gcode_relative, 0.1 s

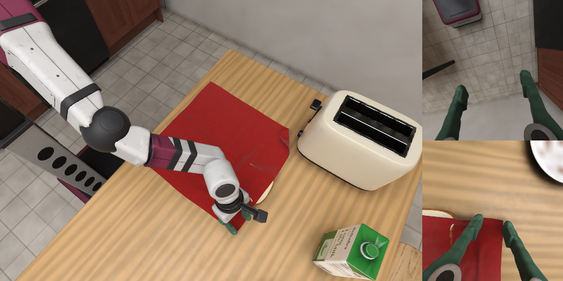R 73 -756 36, -8 -37 -93, -98 21 0, 38. L 562 212 187, 0 0 -100, 0 100 0, 100. Camera -46 -757 730, 36 27 -89, 58 -82 -1

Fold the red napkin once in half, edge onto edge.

T1 G91 G1 X0.5 Y0.1 Z-3.6 A-0.4 B0.1 C0.4 S38.4
